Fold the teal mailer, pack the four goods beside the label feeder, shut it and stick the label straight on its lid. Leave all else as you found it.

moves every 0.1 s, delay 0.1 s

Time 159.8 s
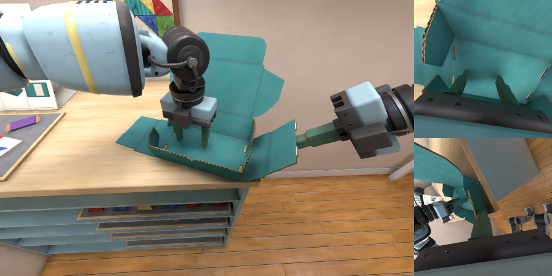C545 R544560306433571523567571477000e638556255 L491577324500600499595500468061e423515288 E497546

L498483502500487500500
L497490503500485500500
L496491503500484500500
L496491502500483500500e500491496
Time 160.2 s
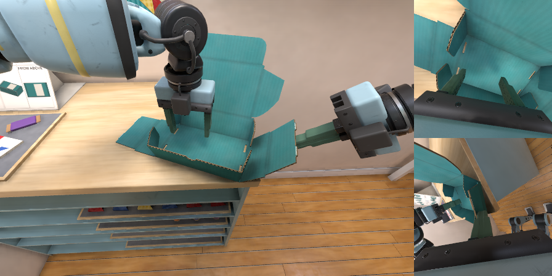C545 R544560306433571523567571477000e638556255 L490570324500600500599500486075e423511287 E497546

L496490502500484500500
L496490503500484500500
L496490503500484500500
L496490502500484500500
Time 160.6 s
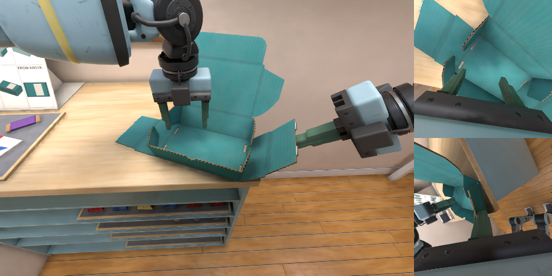C545 R544560306433571523567571477000e638556255 L488565325500600499599500511075e422507285 E497546

L496490502500484500515
L494494502500483500500
L492498503500482500500
L491501503500482500500e496495497
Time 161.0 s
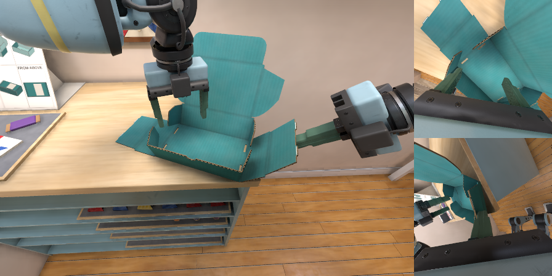C545 R544560306433571523567571477000e638556255 L486562326500600500594500535090e422505284 E497546

L491502503500482500500
R500500500 L491502503500482500500
L491502504500482500500
L491502504500482500500
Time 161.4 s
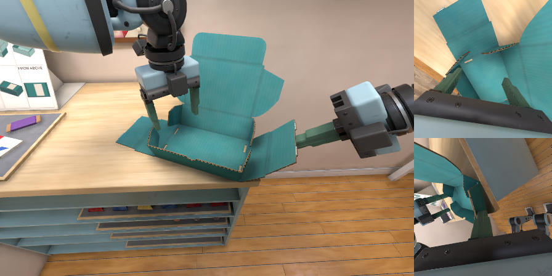C545 R544560306433571523567571477000e638556255 L482563328500600500581500559090e420504283 E497546

L491501504500482500500
L491501503500482500500
L491502503500482500500
L491502503500482500500
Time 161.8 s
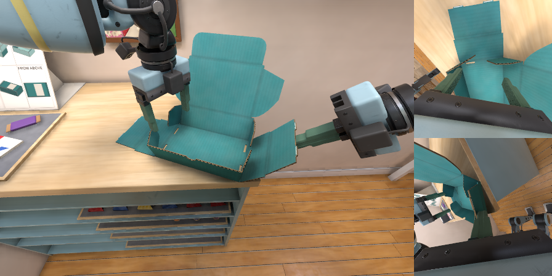C545 R544560306433571523567571477000e638556255 L478563329501600500562500579090e417503282 E497546

L490501503500482500500e493503500
L490501503500482500500
L492501504500483500500
L496500502500490500500
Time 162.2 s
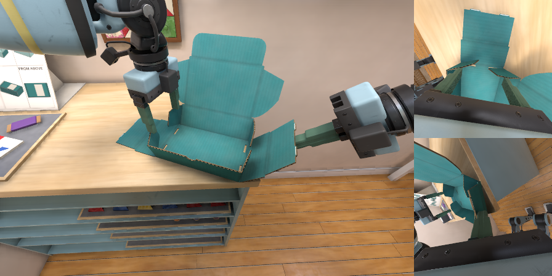C545 R544560306433571523567571477000e638556255 L474564331501600500538500592090e415504281 E497546

hold
L499500500
hold
hold
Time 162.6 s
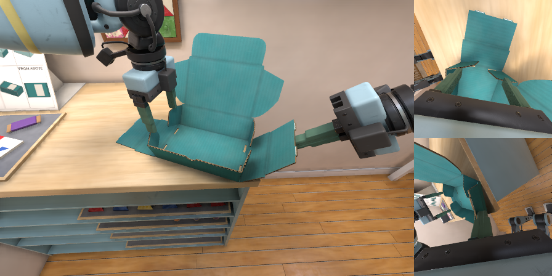C545 R544560306433571523567571477000e638556255 L473564331501600500533500594090e414504281 E497546

hold
L500500499
hold
L500499499
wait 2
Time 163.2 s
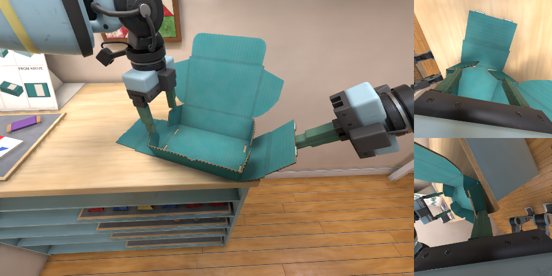C545 R544560306433571523567571477000e638556255 L473564331501600500533500594090e414504281 E497546

hold
L501499502500499501504
L501499504
L501501504
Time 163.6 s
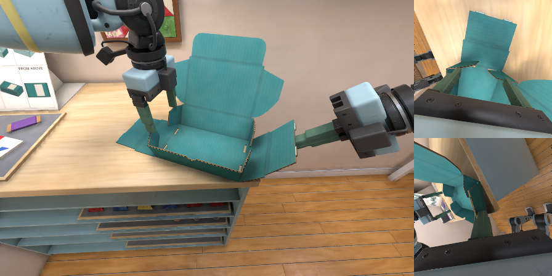C545 R544560306433571523567571477000e638556255 L473564331500600500532500595094e414504281 E497546

L500504502
L500504500
L500503500
hold
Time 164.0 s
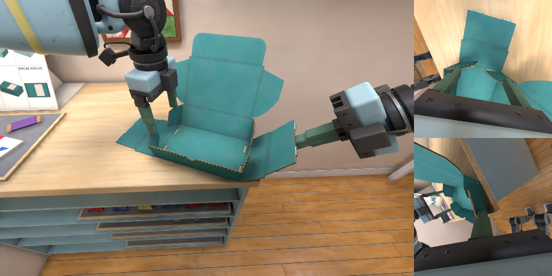C545 R544560306433571523567571477000e638556255 L473565332500600500532500595094e415504282 E497546

hold
L499501499500500500495
L499502497500500500491
L499502497
L499502498499500500497
